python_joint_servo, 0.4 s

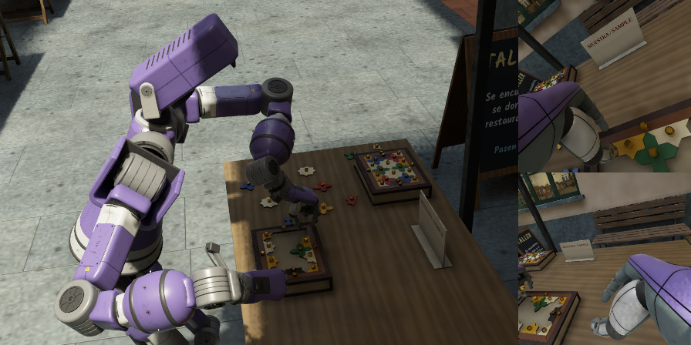R joints 162 125 -128 116 -70 70 -172, 336 -346 212, -5 71 -70, 100 6 0, 15, tips 15 26 124, 15 68 125, 6 44 74, -10 40 66. L joints 107 20 -108 121 47 -98 127, 419 24 97, 0 0 -100, -93 -37 0, 13, tips 15 -27 125, 15 -66 125, 6 -44 74, -10 -40 65. Torso joints 471. Base. Camera 438 -1413 1135, -8 85 -51, 100 4 -9
right.servo_j([2.834, 2.184, -2.240, 2.025, -1.214, 1.223, -2.996])
right.gripper.move(0.015)
right.move_thumb(0.015, 0.026, 0.124)
right.move_index(0.015, 0.068, 0.125)
right.move_middle(0.006, 0.044, 0.074)
right.move_ring(-0.010, 0.040, 0.066)
left.servo_j([1.872, 0.354, -1.887, 2.112, 0.819, -1.703, 2.210])
left.gripper.move(0.013)
left.move_thumb(0.015, -0.027, 0.125)
left.move_index(0.015, -0.066, 0.125)
left.move_middle(0.006, -0.044, 0.074)
left.move_ring(-0.010, -0.040, 0.065)
torso.move(0.471)
base.move(0.000, 0.000, 0.000)

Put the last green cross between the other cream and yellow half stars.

right.servo_j([2.834, 2.183, -2.238, 2.026, -1.214, 1.224, -2.995])
right.gripper.move(0.014)
right.move_ring(-0.010, 0.040, 0.065)
left.servo_j([1.935, 0.640, -1.947, 2.177, 0.754, -1.541, 2.046])
left.move_index(0.015, -0.067, 0.125)
